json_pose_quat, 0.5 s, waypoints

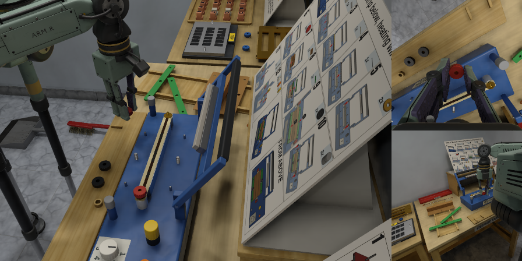R 516 -139 137, 0 0 -100, 52 86 1, 22. Base. Camera 793 -821 660, -13 76 -64, 99 14 -4
{"arm": {"position": [0.516, -0.139, 0.137], "rotation": [0.001, 0.268, 0.963, 0.003], "gripper": 0.022}, "base": [0.000, 0.000, 0.000]}

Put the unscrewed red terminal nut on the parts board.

{"arm": {"position": [0.484, -0.151, 0.121], "rotation": [0.001, 0.442, 0.897, 0.003], "gripper": 0.000}, "base": [0.000, 0.001, 0.000]}
